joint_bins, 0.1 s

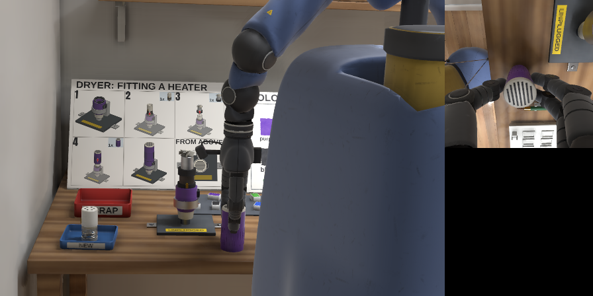R joints 139 2 -130 128 -35 19 -132, 519 71 69, 1 0 -100, 94 -33 1, 38, tips 0 -32 176, 15 29 177, -15 29 177. Torso joints 529. Camera -844 617 584, 91 -34 -24, -34 -94 4

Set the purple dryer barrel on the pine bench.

128 128 128 128 128 128 128 40 128 122 130 128 133 129 128 132 129 128
